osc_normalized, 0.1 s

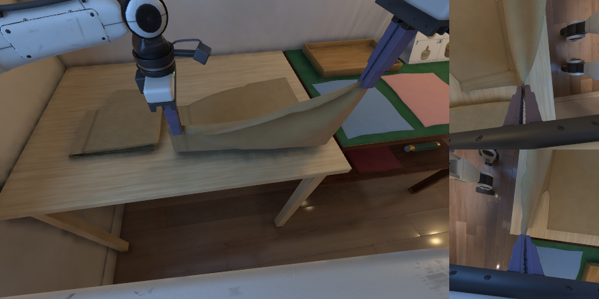R 471 -340 1057, 0 0 -100, 100 5 0, 3. L 489 81 935, 0 0 -100, -100 -4 0, 5. Base. Head -6 54. Camera 142 -7 1312, 58 -6 -81, -10 -100 0

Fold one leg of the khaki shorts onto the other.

[0.065, -0.004, 0.025, 0.000, 0.000, 0.000, 0.91, 0.033, 0.003, 0.013, 0.002, 0.015, 0.014, 1.00, 0.000, 0.000, 0.000, 0.000, 0.000]
